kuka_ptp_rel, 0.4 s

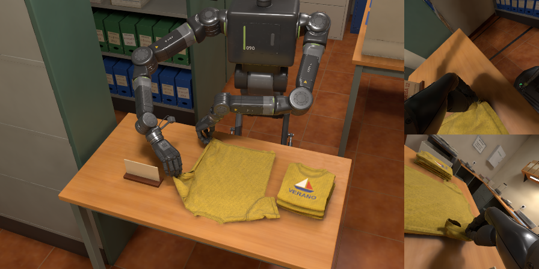R joints 62 52 -85 71 136 -31 -73, 560 -259 71, 19 24 -95, 59 75 31, 0, tips 16 47 124, 23 53 126, 4 50 127, -12 47 122, -27 49 109. L joints 54 -4 -84 81 62 -66 -19, 305 -184 38, 3 17 -98, 17 97 17, 0, tips 13 -51 121, 22 -46 124, 3 -51 128, -12 -47 122, -27 -49 110. Torso joints 361. Base. Camera 1717 157 1260, -75 -20 -64, -22 98 -5

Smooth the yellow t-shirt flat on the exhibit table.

R: PTP_REL {A1 3.80, A2 -0.42, A3 -3.43, A4 1.55, A5 -2.88, A6 0.20, A7 4.86}
L: PTP_REL {A1 0.89, A2 2.24, A3 -0.53, A4 2.51, A5 1.12, A6 2.04, A7 0.94}
